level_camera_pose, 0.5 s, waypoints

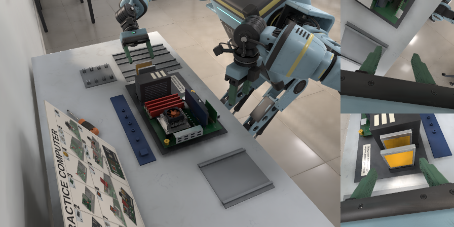R -132 622 1050, 33 60 -73, -90 -3 -43, 85. L 203 551 701, 0 100 0, 72 0 69, 60. Base. Camera 732, -1 66 75, 100 2 0
R467655513533560427410497457085 L551638425500600500572500569060 B500500500

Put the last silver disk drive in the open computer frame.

R474654514533573440421486440085 L550638425500600500573500569060
